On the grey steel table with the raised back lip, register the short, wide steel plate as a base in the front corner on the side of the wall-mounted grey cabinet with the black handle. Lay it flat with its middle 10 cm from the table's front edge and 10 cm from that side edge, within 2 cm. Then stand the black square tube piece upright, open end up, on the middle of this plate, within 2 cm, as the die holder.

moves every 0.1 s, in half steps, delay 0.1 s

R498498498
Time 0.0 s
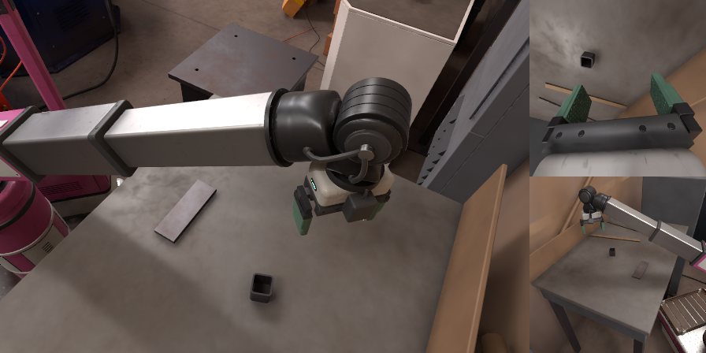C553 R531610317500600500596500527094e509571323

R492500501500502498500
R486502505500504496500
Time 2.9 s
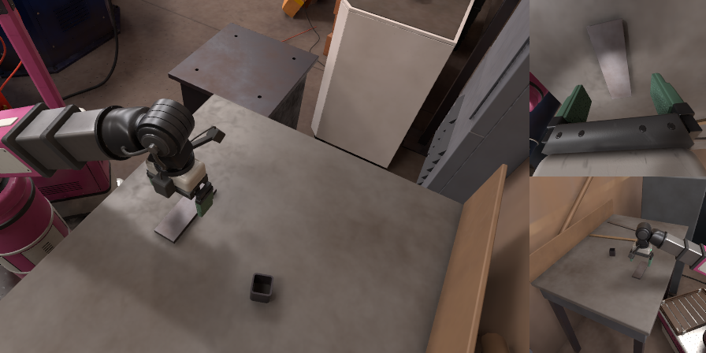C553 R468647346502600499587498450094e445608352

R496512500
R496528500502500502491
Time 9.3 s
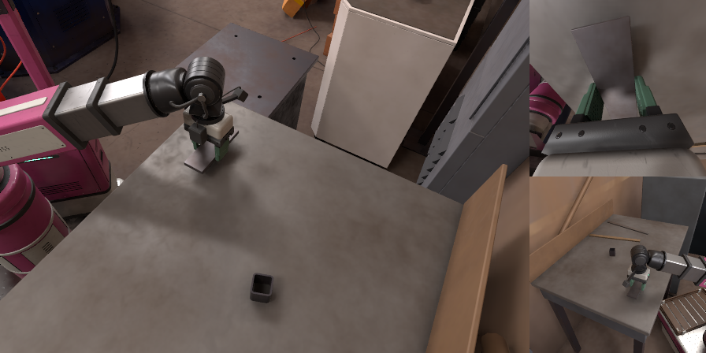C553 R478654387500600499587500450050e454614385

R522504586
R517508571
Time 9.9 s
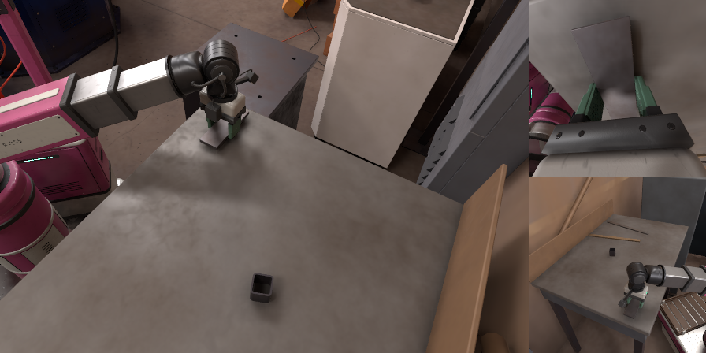C553 R484660407500600500587500450050e460618404

hold
hold
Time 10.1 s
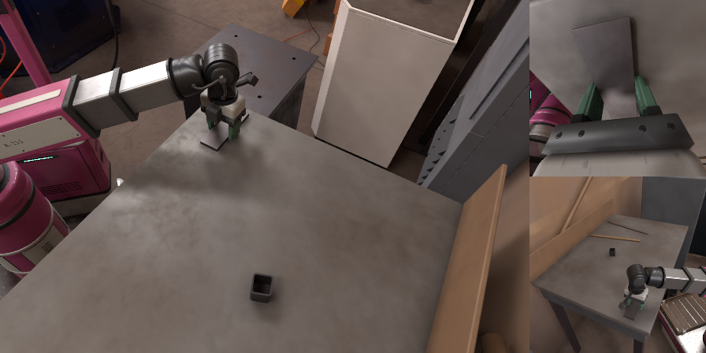C553 R483661407500600500587500450050e460620404

R498494498
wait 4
R498498498500500500522
hold
hold
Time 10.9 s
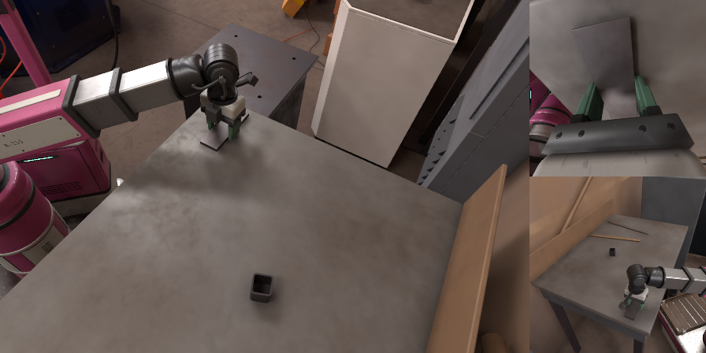C553 R483661407500600500587500450050e459620404

hold
hold
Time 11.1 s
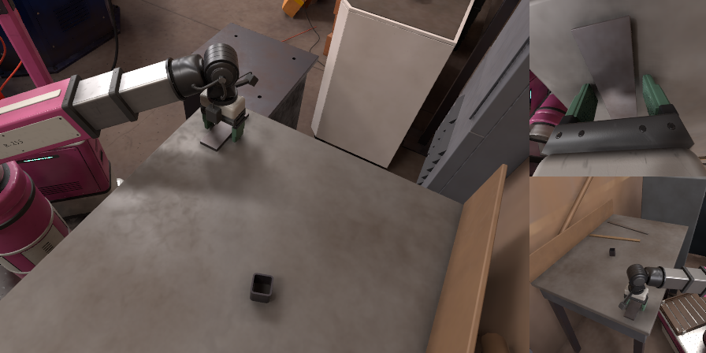C553 R483661407500600500587500450072e459620404

hold
R498486500
R496472496
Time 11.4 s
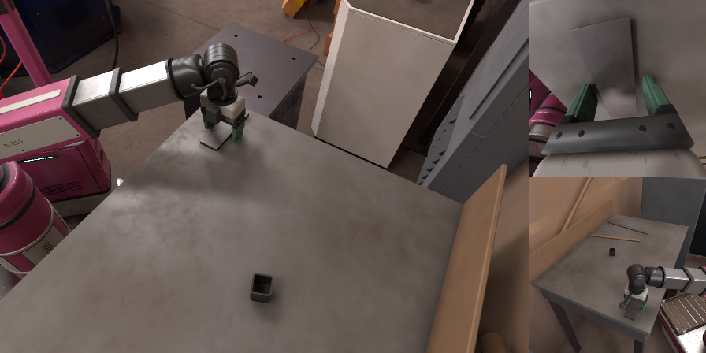C553 R483661407500600500587500450072e459620404

R499450482500498500504
R505434462500498500508
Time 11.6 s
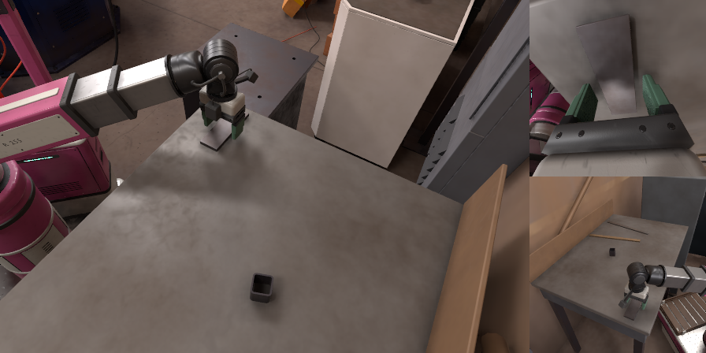C553 R483658407500600500587500451072e459618404

R514436437500494500500
R520448415500492500506
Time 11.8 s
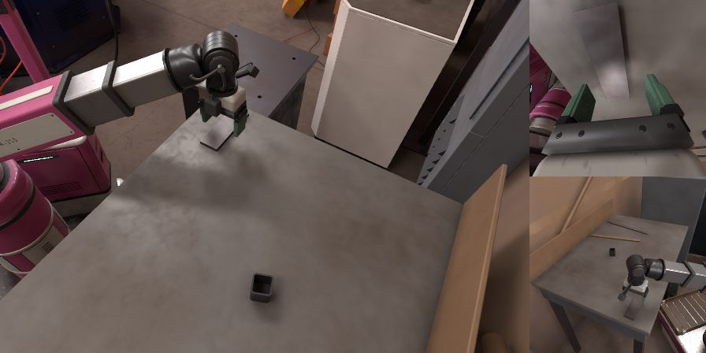C553 R484650402500600500587500452080e460612401

R523460405500490500500
R521466401500488500506
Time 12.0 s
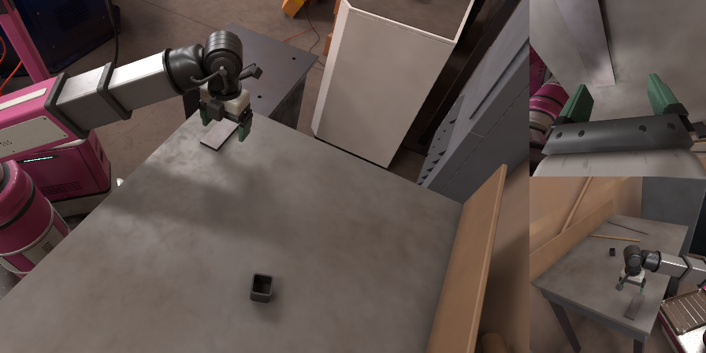C553 R486646393500600500589500455086e462607394

R521474399500488500500
R521480395500490500500
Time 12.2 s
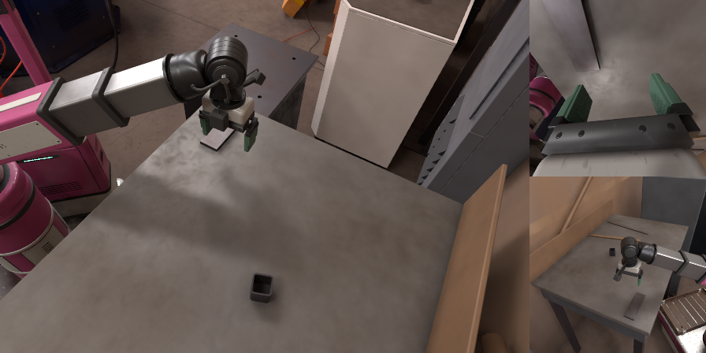C553 R489643382500600500591500459092e465604385

R523484395500490500500
R523488397498488500500
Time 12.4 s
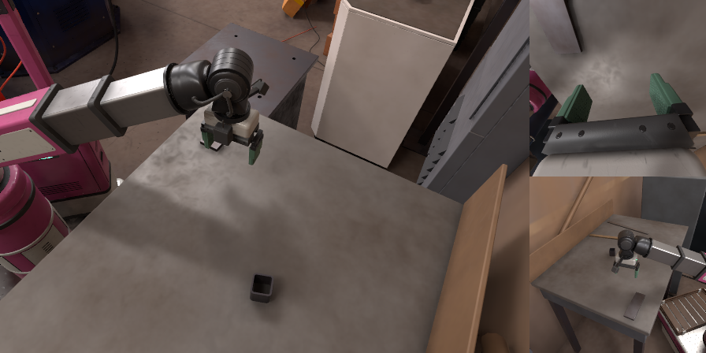C553 R491641371500600501593500462092e468602375

R525492398498488500500
R527494394498488500500
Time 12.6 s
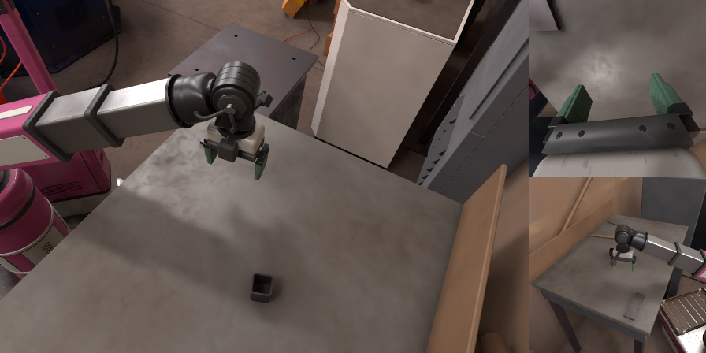C553 R494640360500600500594500466092e470601366

R527494394500488500500
R523496393500488500500
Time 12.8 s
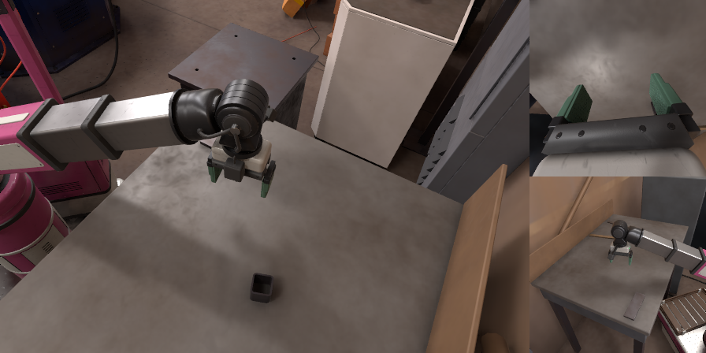C553 R497640349500600500596500471092e474600356

R523498393500490500500
R523500393498490500500
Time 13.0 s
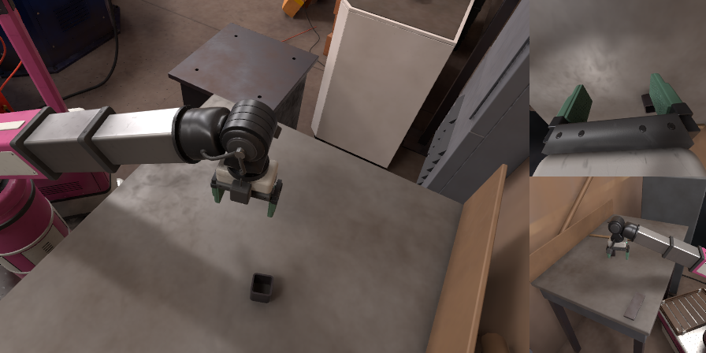C553 R500640338500600501597501475092e477600346

R523502395498488500500
R521504397500488498500
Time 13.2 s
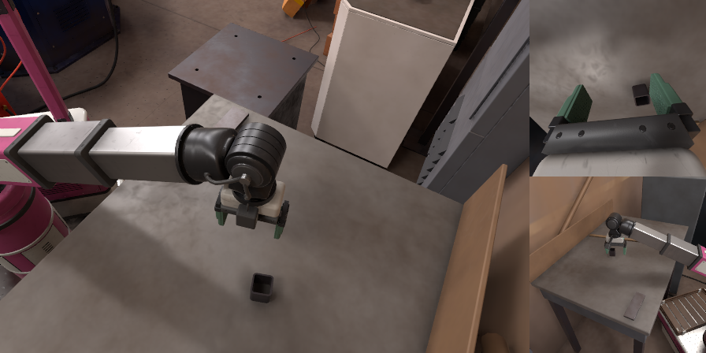C553 R502640327499600500598501479092e479600336

R521510403500490498500
R518514415498492500500
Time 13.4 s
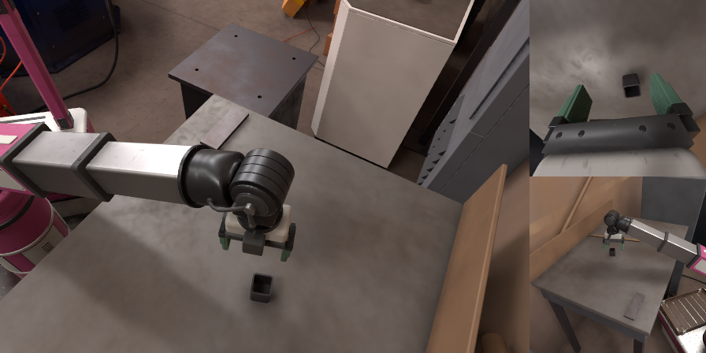C553 R505641316500600501599500483092e482600326

R514516443498494500500
R506516466500496500500
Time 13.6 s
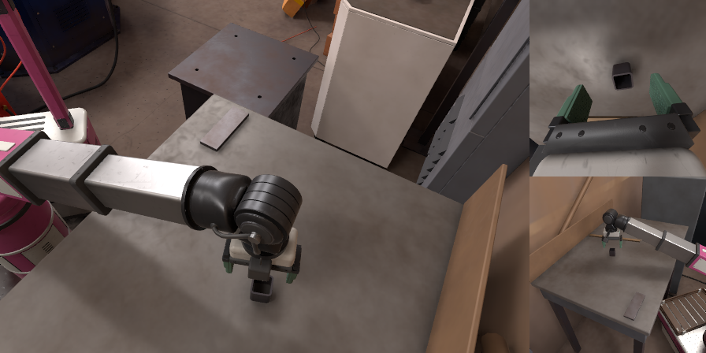C553 R507643307500600500599500486092e484602318

R501510486
hold
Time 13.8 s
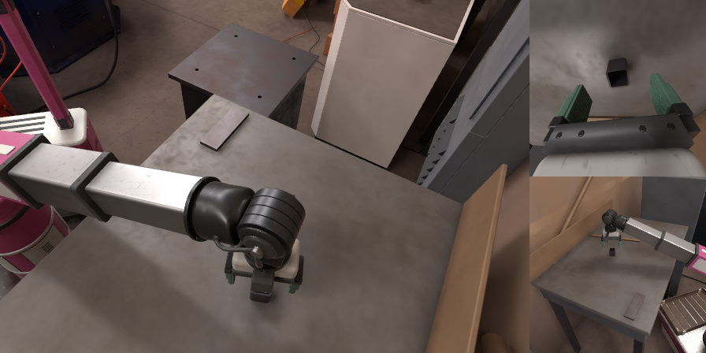C553 R507645305500600501599500487092e485604314

R498496498
hold
R498500498500498500495
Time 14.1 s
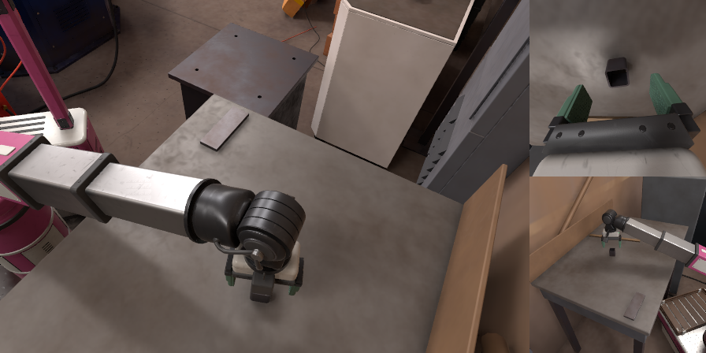C553 R508645305500600500599500487092e486604314

R498512500
R500524500500500500488
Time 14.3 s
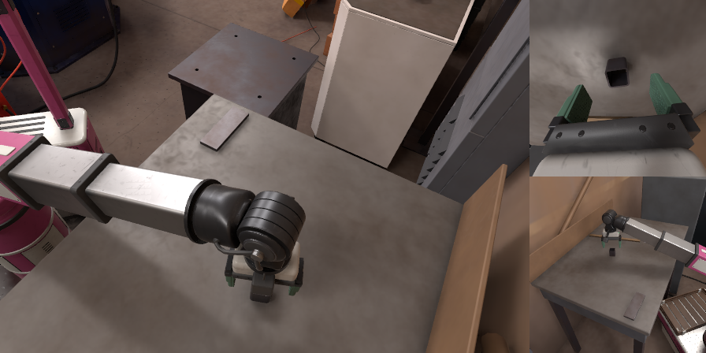C553 R508645305500600500599500488087e486604314

R500538500
R498546498500500500492
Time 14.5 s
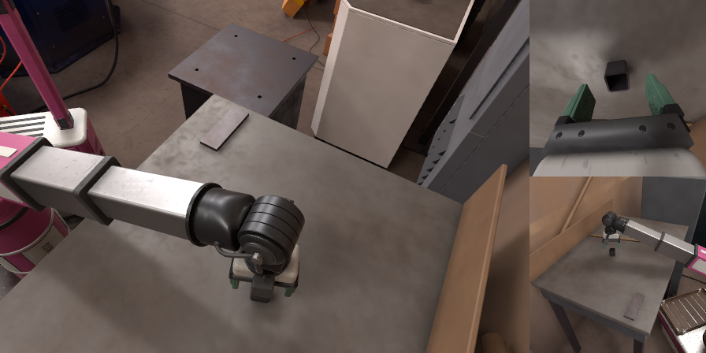C553 R508649305500600500599500488080e486607314

R496540498
R496526498
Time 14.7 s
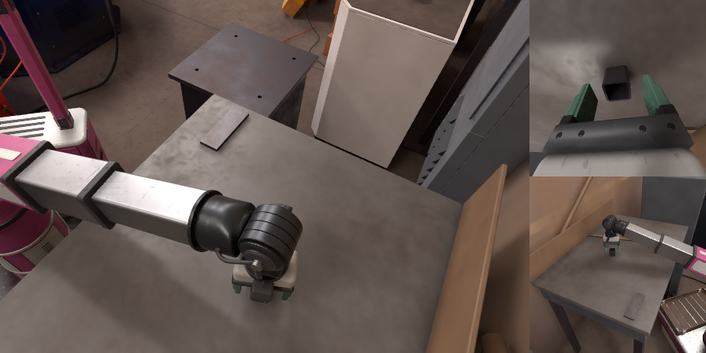C553 R508654305500600500599501488072e486611314

R498512498
hold
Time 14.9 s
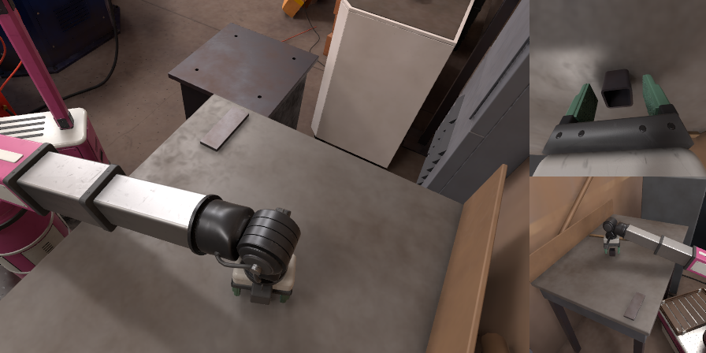C553 R507657305500600500599501488072e485614314

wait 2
R498498500500500500460
R498498500500500500460
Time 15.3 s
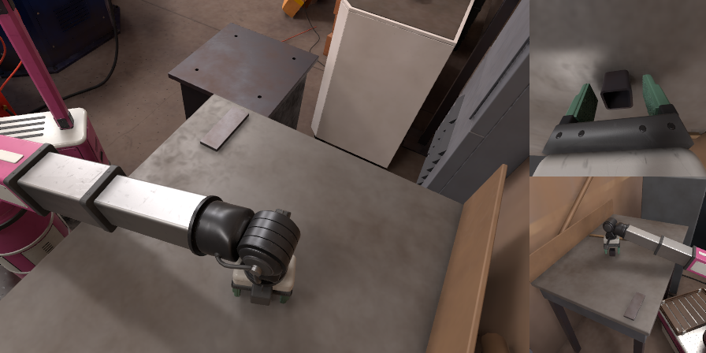C553 R507657305500600500599500488072e485615314

R498496500500500498460
R498496498500500498460
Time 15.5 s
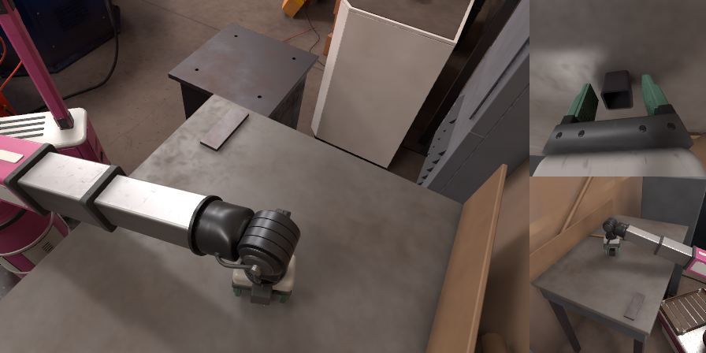C553 R507657305500600500599501488055e485615314

R498498498500500500490
R498498498500500500490
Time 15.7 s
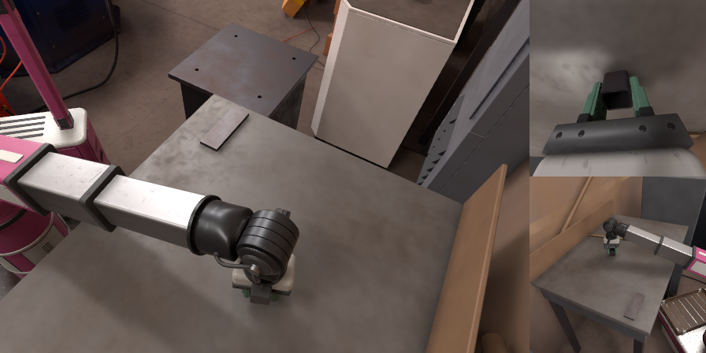C553 R507657305500600500599500488038e485615314

R498490500500500500490
R498478502
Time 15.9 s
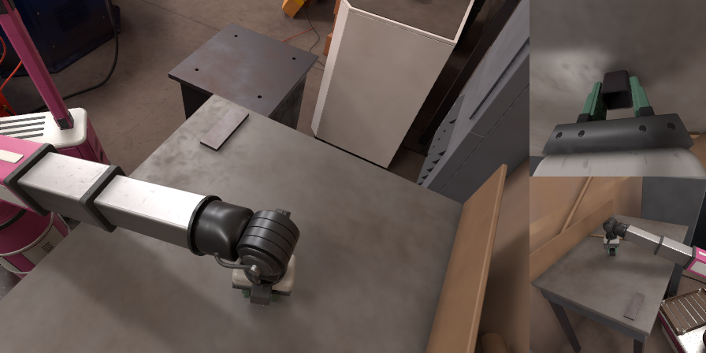C553 R507657305500600500599500488038e485615314

R495468518
R487462545500502500500
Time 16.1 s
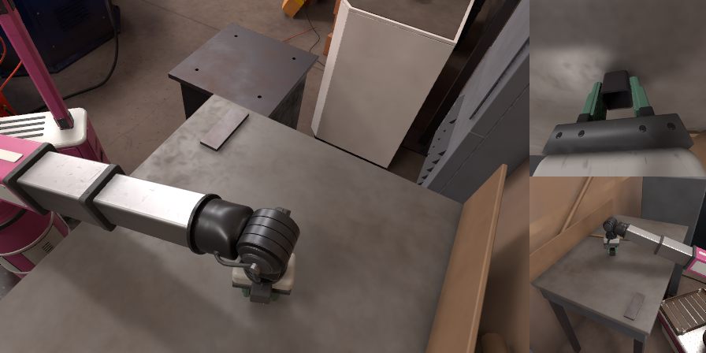C553 R507655305500600500599500488038e485614314

R479462573500506500500
R476470593500510500500
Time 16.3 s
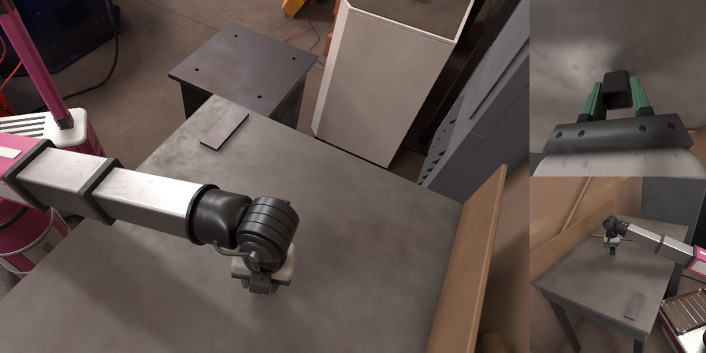C553 R506652309500600500599500487038e484610318

R475476602500512500500
R474480608500512500500
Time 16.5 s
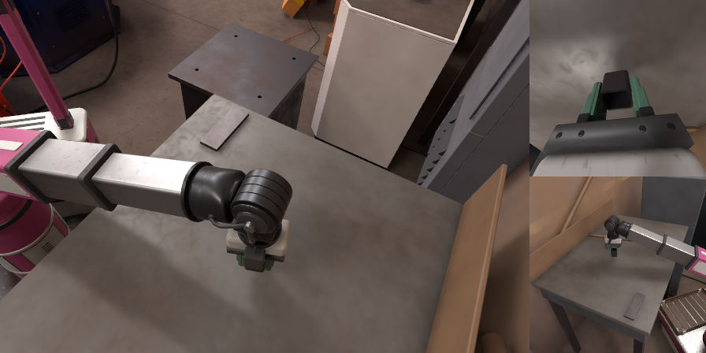C553 R504649319500600500599500484038e481608327

R474484608502512500500
R475486606502514500500
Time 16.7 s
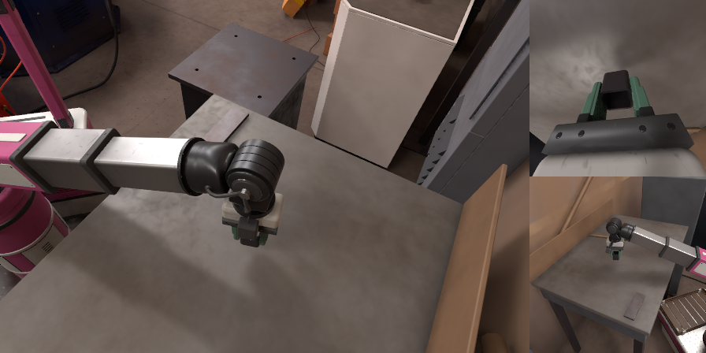C553 R501647331500600499598500479038e479606338

R474488608500514500500
R472490610500514500500
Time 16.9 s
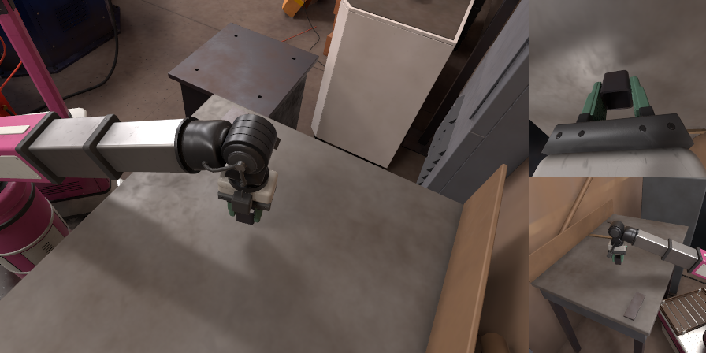C553 R499646342500600500597500474038e476606348

R472492610502514500500
R473496606502514500500
